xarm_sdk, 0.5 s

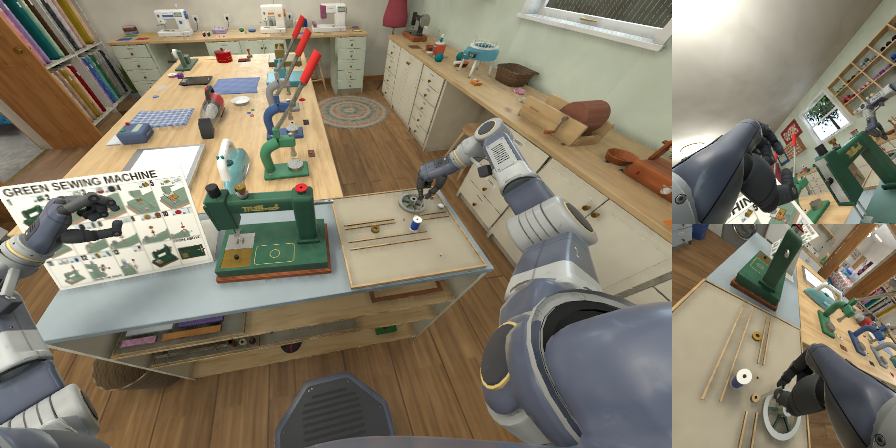R 587 -409 121, 0 0 -100, 34 94 0, 0, tips 15 39 124, 16 54 125, 7 45 63, -10 43 56, -22 41 51. L 515 363 273, 46 -79 -41, -23 34 -91, 12, tips 17 -28 106, 17 -66 108, 6 -43 74, -10 -40 66, -21 -39 59. Base. Head -11 50. Camera 110 -15 624, 63 -13 -77, -20 -98 0
right.set_servo_cartesian([587.4, -409.1, 120.8, -180.0, 0.0, 160.0])
right.set_gripper_position(0)
right.move_thumb(14.9, 38.6, 123.9)
right.move_index(16.3, 54.0, 125.4)
right.move_middle(6.6, 44.7, 63.1)
right.move_ring(-10.1, 43.3, 55.6)
right.move_little(-21.7, 41.3, 51.2)
left.set_servo_cartesian([515.2, 363.0, 273.0, -114.2, -1.2, -149.1])
left.set_gripper_position(105)
left.move_thumb(17.4, -27.8, 106.1)
left.move_index(17.5, -65.9, 107.8)
left.move_middle(6.4, -43.4, 73.8)
left.move_ring(-9.8, -40.4, 66.2)
left.move_little(-21.4, -39.3, 59.2)
base.move(0.0, 0.0, 0.0)
head.move(-11.4, 49.8)

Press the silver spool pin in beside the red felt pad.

right.set_servo_cartesian([586.3, -386.9, 189.3, -180.0, -0.1, 160.0])
right.move_thumb(16.9, 52.5, 118.9)
right.move_index(18.4, 40.7, 120.3)
right.move_middle(6.6, 44.6, 62.9)
right.move_ring(-10.4, 42.8, 55.7)
right.move_little(-21.3, 41.3, 51.2)
left.set_servo_cartesian([515.1, 363.0, 273.0, -114.1, -1.2, -149.1])
left.move_thumb(17.0, -27.7, 106.0)
left.move_index(17.5, -65.8, 107.8)
left.move_middle(6.3, -43.9, 73.1)
left.move_ring(-9.8, -40.4, 66.3)
left.move_little(-21.2, -39.3, 58.6)
